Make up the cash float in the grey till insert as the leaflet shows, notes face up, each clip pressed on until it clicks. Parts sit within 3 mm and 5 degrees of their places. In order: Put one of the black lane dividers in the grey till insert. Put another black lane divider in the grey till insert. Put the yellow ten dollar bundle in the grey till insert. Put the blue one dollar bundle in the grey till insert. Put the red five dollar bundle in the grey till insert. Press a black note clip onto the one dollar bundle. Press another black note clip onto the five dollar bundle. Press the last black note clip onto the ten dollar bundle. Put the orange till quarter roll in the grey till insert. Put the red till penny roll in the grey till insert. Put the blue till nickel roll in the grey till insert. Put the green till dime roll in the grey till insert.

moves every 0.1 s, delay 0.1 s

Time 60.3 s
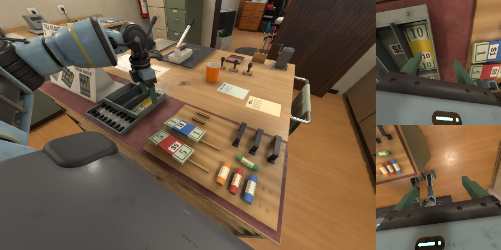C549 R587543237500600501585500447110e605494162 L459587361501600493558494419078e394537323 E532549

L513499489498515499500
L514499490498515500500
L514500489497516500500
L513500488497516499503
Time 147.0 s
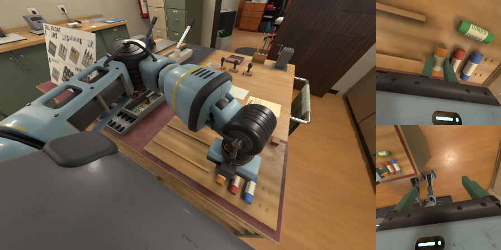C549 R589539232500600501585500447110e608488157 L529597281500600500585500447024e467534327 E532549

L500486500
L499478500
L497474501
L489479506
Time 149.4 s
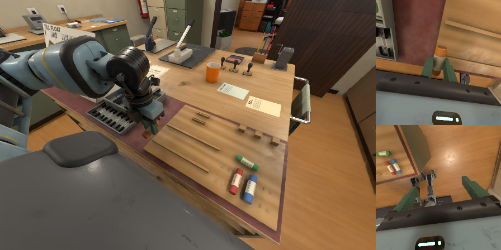C549 R589538232500600501585500447110e608488157 L469585316501600500585499447024e392536315 E532549

L470499517
L470499517
L470500517
L469500518
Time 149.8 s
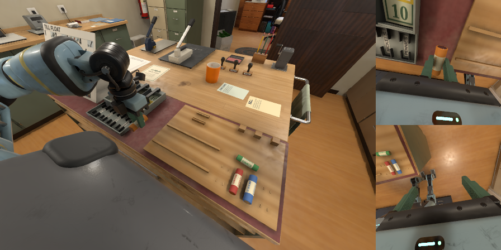C549 R589538231500600501585500447110e608488156 L456585324501600500585499447024e381539306 E532549

L470500519
L470500519
L470499518
L470499517
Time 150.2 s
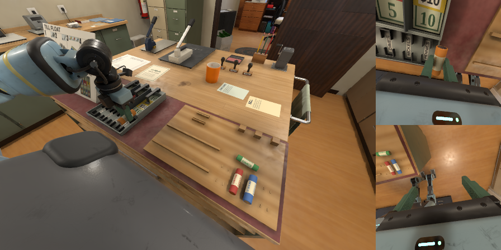C549 R589538232500600501585500447110e608488157 L442586332500600500585499447024e374540298 E532549

L470500517
L470500517
L471499517e493504490
L471499517
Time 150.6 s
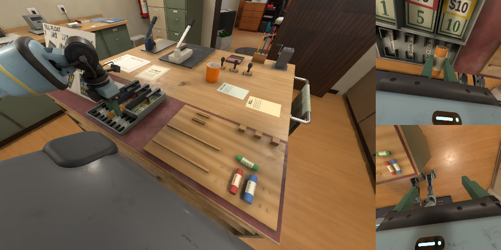C549 R589538232500600501585500447110e608488157 L429586339500600500585499447024e370541292 E532549

L470499518
L470499518
L470500518
L471501517
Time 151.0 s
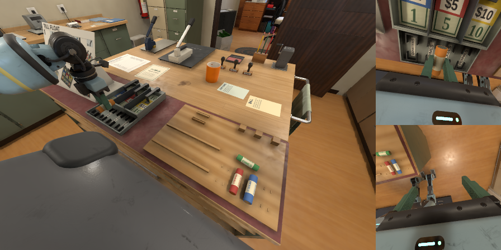C549 R587543237500600501585500447110e605494162 L413590351501600499585499447024e365547292 E532549

Re500499500 L472502516e499504498
L476508514
L482513511
L488516506
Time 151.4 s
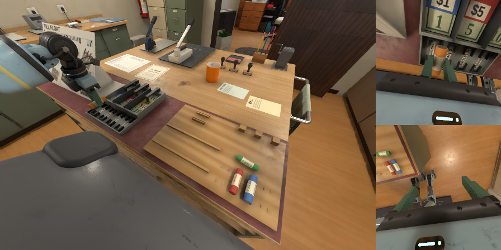C549 R587543237500600501585500447110e605494162 L401592358501600500585499447024e364548291 E532549

L494513503
L498508501
hold
hold
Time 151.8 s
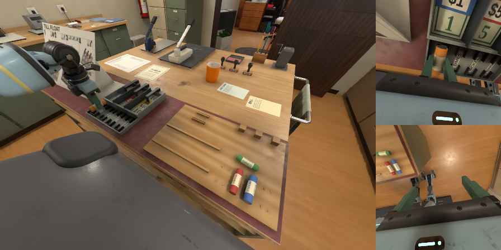C549 R587543237500600501585500447110e605494162 L398598360500600500585500447024e364548291 E532549

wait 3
L501499499500499500500
L501500499
hold
L500501500
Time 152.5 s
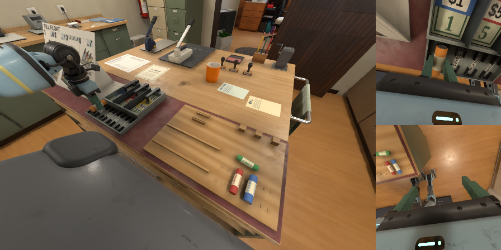C549 R587543237500600501585500447110e605494162 L398598360500600500586500448024e364548291 E532549

L500501500
L500501500
hold
L500501500
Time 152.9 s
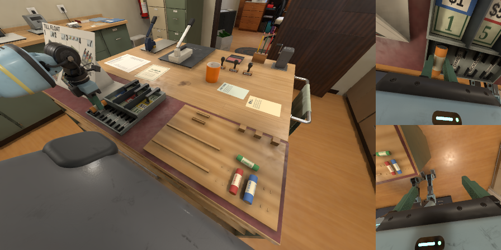C549 R587543237500600501585500447110e605494162 L398599360500600500586500448024e364548291 E532549

L500501500
L500501500
L500501500
L500501500
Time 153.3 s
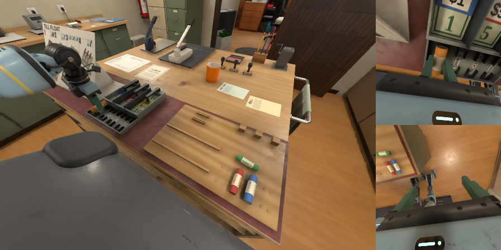C549 R587543237500600501585500447110e605494162 L398600360500600500586500448024e364548291 E532549

L500501500
L500501500
L500501499
L500501499
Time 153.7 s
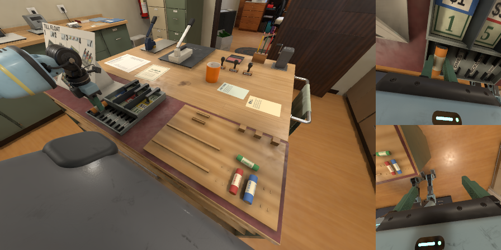C549 R587543237500600501585500447110e605494162 L398601360500600500586500448024e364548291 E532549

L500501500
L500501500
L500501500
hold
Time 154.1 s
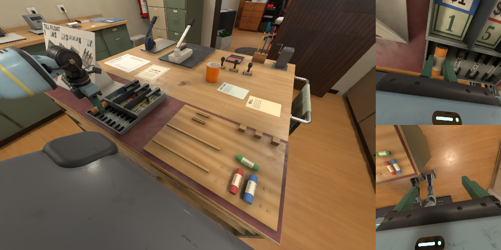C549 R587543237500600501585500447110e605494162 L398601360500600500586500448024e364548291 E532549

L500501500
hold
hold
L501500500
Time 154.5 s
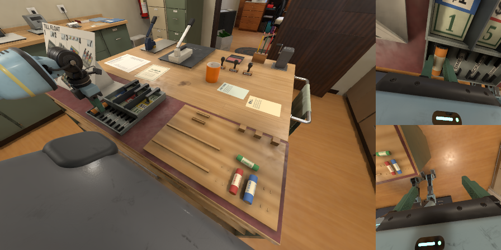C549 R587543237500600501585500447110e605494162 L398602360500600500586500448024e364548291 E532549

hold
L500500500
L500500500
hold
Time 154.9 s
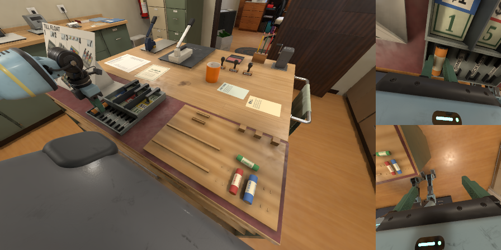C549 R587543237500600501585500447110e605494162 L398602360500600500586500448024e364548291 E532549

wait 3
L500500500
hold
hold
L500500500500500500514
L500500500500500500507
hold
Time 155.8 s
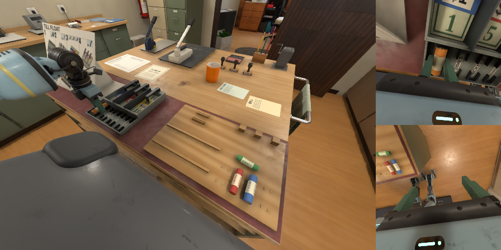C549 R587543237500600501585500447110e605494162 L398603360500600500586500448034e364548291 E532549

hold
hold
hold
L500493500
L500485500
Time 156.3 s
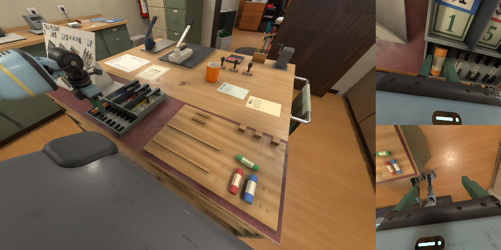C549 R587543237500600501585500447110e605494162 L398602360500600500586500448031e364548291 E532549

L500478500
L502475498
L511480493
L520488488
